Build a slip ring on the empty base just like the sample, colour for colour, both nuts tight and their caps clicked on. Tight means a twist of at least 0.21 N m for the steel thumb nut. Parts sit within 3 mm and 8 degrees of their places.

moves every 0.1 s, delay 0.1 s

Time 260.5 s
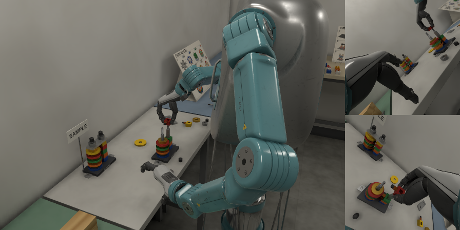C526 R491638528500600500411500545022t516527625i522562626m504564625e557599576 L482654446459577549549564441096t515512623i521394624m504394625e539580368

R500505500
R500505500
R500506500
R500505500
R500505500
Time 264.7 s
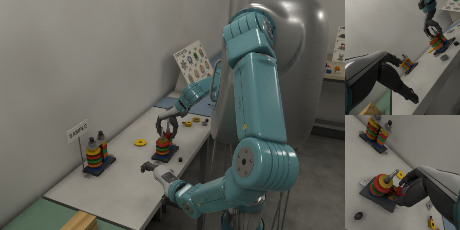C526 R491654528500600499411500545036t515521624i521572625m504572625e560601573 L482654446459577549549564441096t515512623i521394624m504394625e539580368

R500495500
R500489500
R500481500e495497504
R499474500
R499466500
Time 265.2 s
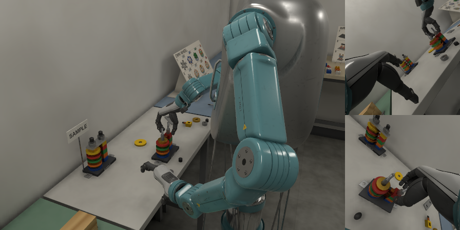C526 R491648528499600499411500545036t515522625i522573625m504572625e559600574 L482654446459577549549564441096t515512623i521394624m504394625e539580368

R497463502500501500500t500499500m500501500
R488469508500504500500e485493503
R476479514500507500500t500497500i500503500m500503500
R466490518500509499500t500497500m500503500
R461498520500510499500
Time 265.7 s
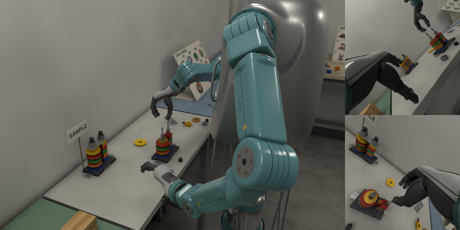C526 R484634532499600499414500551039t515520625i522574625m504574625e553598576 L482654446459577549549564441096t515512623i521394624m504394625e539580368

R460506519500511500500t500495500i500504500m500504500
R463514518501510500500t500497500i500502500m500502500
R470525515501509500500t500494500i500506500m500506500e485497489
R477534511500507501500t500498500i500502500m500502500
R484538506500505501500t500494500i500506500m500507500
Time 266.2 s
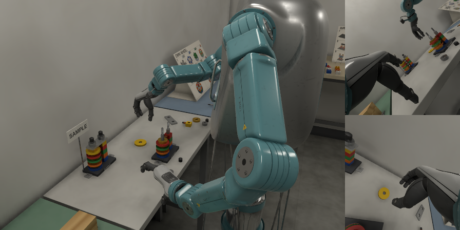C526 R465641541501600500424501566051t515514625i522580625m504580625e543595570 L482654446459577549549564441096t515512623i521394624m504394625e539580368

R489538504501503501500t500498500i500502500m500502500
R494537502501502501500t500493500i499506500m500506500
R497535502
R499529502500501501500i500504500
R499522501
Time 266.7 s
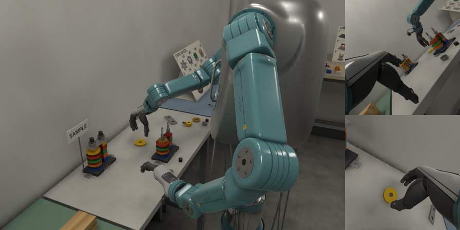C526 R461660543501600500428500569064t515507625i521586625m504586625e541597563 L482654446459577549549564441096t515512623i521394624m504394625e539580368

R499515501
R500510500
R500506501
R500502500
hold
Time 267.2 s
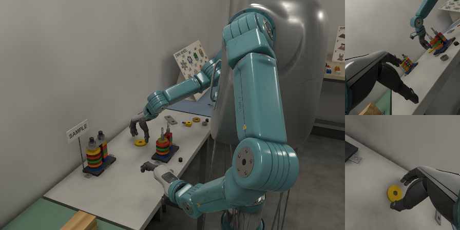C526 R461666543500600500428500569066t515506625i521587625m504587625e541598560 L482654446459577549549564441096t515512623i521394624m504394625e539580368

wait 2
R500501501
R498502501
R498503501
R497504500
R498505500500499500500
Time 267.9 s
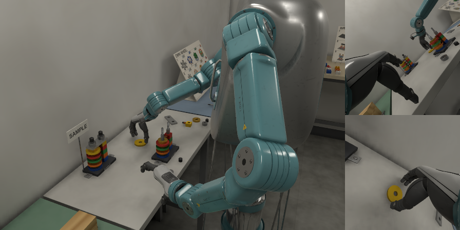C526 R460667543500600500428500570066t515506625i521587625m504587625e541598559 L482654446459577549549564441096t515512623i521394624m504394625e539580368

R498506501
R500506501
R500505500
R501505500
Re498498501
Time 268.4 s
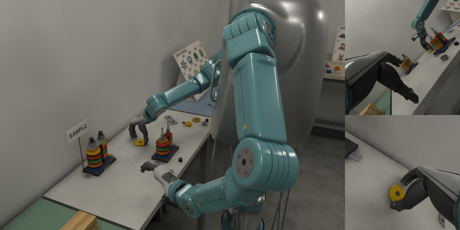C526 R459670544500600500427500569066t515506625i521587625m504587625e540598558 L482654446459577549549564441096t515512623i521394624m504394625e539580368

R500502500
R500501500
R500502499
hold
R500501500
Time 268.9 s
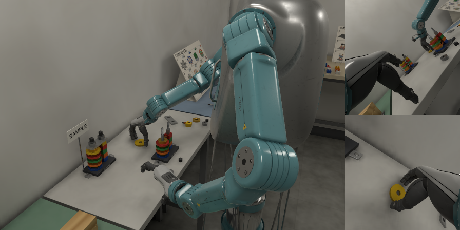C526 R460671543500600500428500569066t515506625i521587625m504587625e539597558 L482654446459577549549564441096t515512623i521394624m504394625e539580368

R500501500
R500502500
R500502499
hold
R501501500
Rm501501500
R500500500
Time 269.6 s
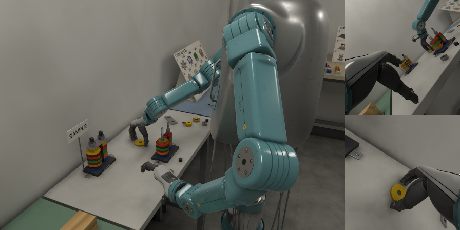C526 R460671543500600500427500569066t515506625i521587625m504587625e539597557 L482654446459577549549564441096t515512623i521394624m504394625e539580368

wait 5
Ri500498500m500499500
Rt500504500i500494500m500495500
R500501500
Rt500504500i500494500m500495500
Rt500504500i500495500m500495500
Ri500495500m500495500
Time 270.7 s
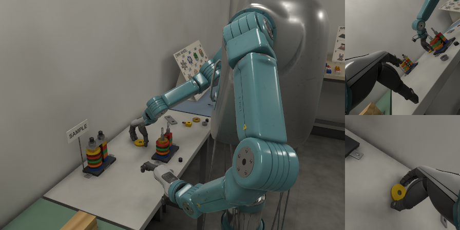C526 R460671543500600500427500569059t515508625i521581625m505583625e539597557 L482654446459577549549564441096t515512623i521394624m504394625e539580368

Rt500505500i500495500m500495500
Ri500495500m499495500
Rt501505500i500496500m499495500
Rt501500500i500501500m500495500
Rm500498500
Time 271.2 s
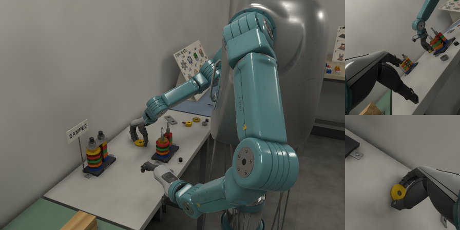C526 R460671543500600500427500569050t515510624i521575625m504575625e539597557 L482654446459577549549564441096t515512623i521394624m504394625e539580368

Rt500505500i500498500m501500500
Rt500506500
hold
Ri500497500m500498500
hold
R500500500
R500501500
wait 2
R500501499
hold
R500500499
R500499499
R500496499
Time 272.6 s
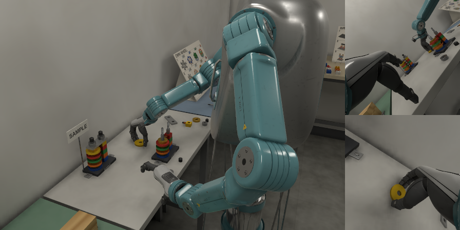C526 R459671543500600500428500569049t515511625i521574626m504574626e539597557 L482654446459577549549564441096t515512623i521394624m504394625e539580368

R500492500
R500489500
R500488500
R500485499
R500482499
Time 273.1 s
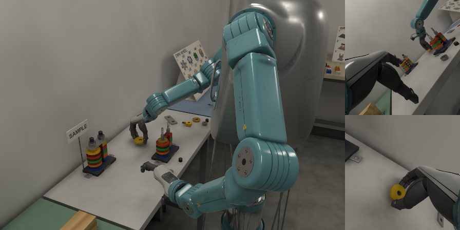C526 R460667543500600500428500569049t515511625i521574626m504575626e540597559 L482654446459577549549564441096t515512623i521394624m504394625e539580368

R501479498500499500500
R503477497500498500500
R504475495500497500500
R506474494500495500500
R508473493500494500500e503496514
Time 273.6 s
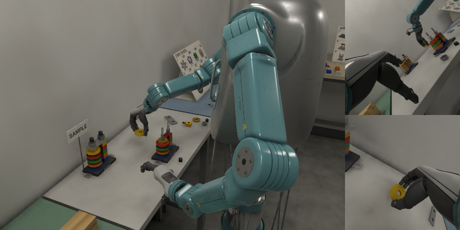C526 R461656541500600500426499567049t515511625i521574626m504575626e541597563 L482654446459577549549564441096t515512623i521394624m504394625e539580368

R509474491500493500500
R509475490500493500500
R511476489500492499500
R512476488500492499500
R513478487500491500500
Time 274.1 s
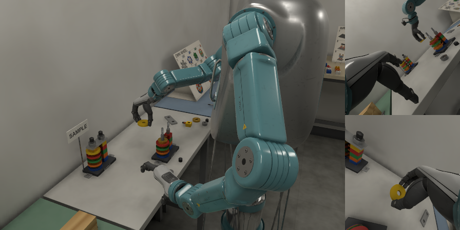C526 R465642537499600500418499557049t515511625i521574626m504574626e543596569 L482654446459577549549564441096t515512623i521394624m504394625e539580368

R515482484500491500500
R517487481500491499500
R517492481500492499500
R516497482500493500500e503502501
R516500483500493500500
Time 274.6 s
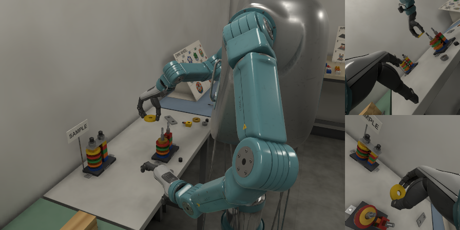C526 R474634528500600500410499543049t515511625i521574626m504574626e545596571 L482654446459577549549564441096t515512623i521394624m504394625e539580368

R514501485500494500500
R513502485500494499500
R511502487500495499500
R511501488500496500500
R510500490499496500500
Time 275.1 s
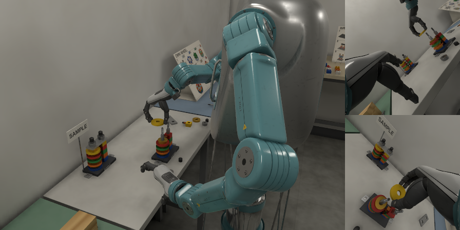C526 R481634520500600501406500533049t515511625i521574626m504574626e547597571 L482654446459577549549564441096t515512623i521394624m504394625e539580368

R508500491499496500500
R506501493500497500500
R505502495
R503503497500499500500
R501503499
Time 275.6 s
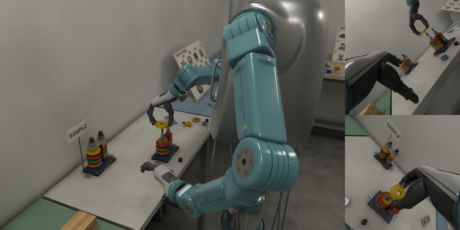C526 R485635516499600500404499528049t515511625i521574626m504574626e549599570 L482654446459577549549564441096t515512623i521394624m504394625e539580368

R500502500
R500501500
hold
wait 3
R500501500
R500503500
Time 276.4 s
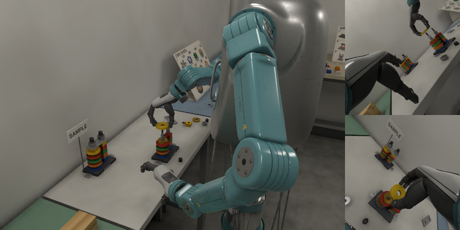C526 R485635516499600500404499527049t515511625i521574626m504574626e549599570 L482654446459577549549564441096t515512623i521394624m504394625e539580368

R500504499
R500505499
R499505499
R499506500
R500506500
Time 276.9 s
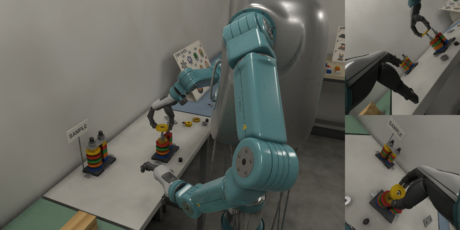C526 R485638515499600500404499527049t515511625i521574626m504574626e550599569 L482654446459577549549564441096t515512623i521394624m504394625e539580368

R501506500e499499501
R501505499
R500504500
R500505500
R500506500
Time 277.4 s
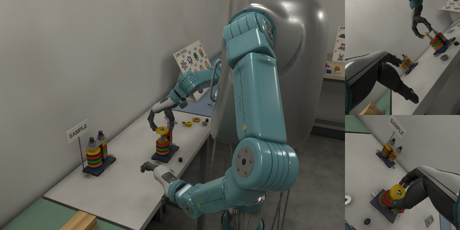C526 R485641515499600500404499527049t515511625i521574626m504574626e550599570 L482654446459577549549564441096t515512623i521394624m504394625e539580368

R500507501
R499507501
R499506501
R500505500
R500506500
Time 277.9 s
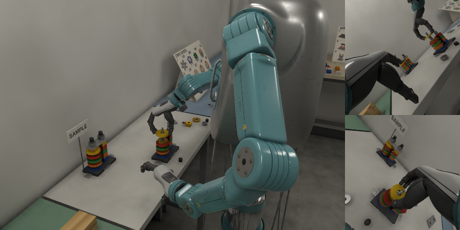C526 R485644516499600500404499527049t515511625i521574626m504574626e551600569 L482654446459577549549564441096t515512623i521394624m504394625e539580368

R500506500
R500505499
R500505499
R500505500
R500505500
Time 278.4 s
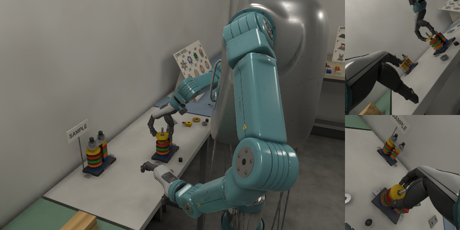C526 R485647515499600500404499527049t515511625i521574626m504574626e552600569 L482654446459577549549564441096t515512623i521394624m504394625e539580368

R500506500t502505500m499498499
R500506500
R500505500
hold
hold
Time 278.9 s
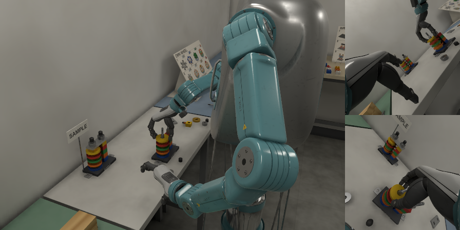C526 R485650516499600500404499527049t516511625i521574626m503574625e552601569 L482654446459577549549564441096t515512623i521394624m504394625e539580368

Rt500505500
Rt500502500i500499500m500499500
Rt500499500i500501500m500501500
hold
Rt500498500i500502500m500502500
Rt500498500i500502500m500502500
Rt500496500i500504500m500504500
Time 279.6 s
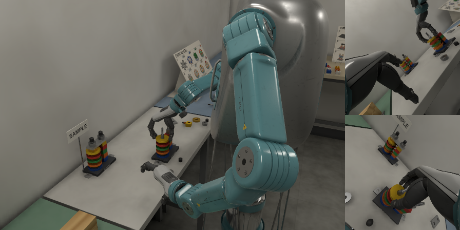C526 R485650516499600500404499527051t515510625i521576626m503575625e553601569 L482654446459577549549564441096t515512623i521394624m504394625e539580368

Rt500496500i500509500m500509500
Rt500498500
Rt500501500m501505500
Rt500502500m501502500
hold
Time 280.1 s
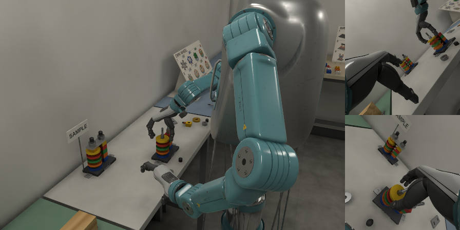C526 R485650516499600500404499527064t515506625i522585626m504585625e553601569 L482654446459577549549564441096t515512623i521394624m504394625e539580368

hold
R500494501t500501500
R499488501
R499480500
R500473500e491494504
R502468504500499499500
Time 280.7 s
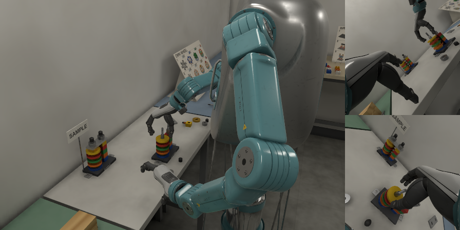C526 R485645516499600500404499527063t515508625i522585626m504585625e552600569 L482654446459577549549564441096t515512623i521394624m504394625e539580368

R506468511
R513479523500497500500
R519492534500495500500
R522499540500495499500
R522501541500495499500t500501500i500499500e530480541
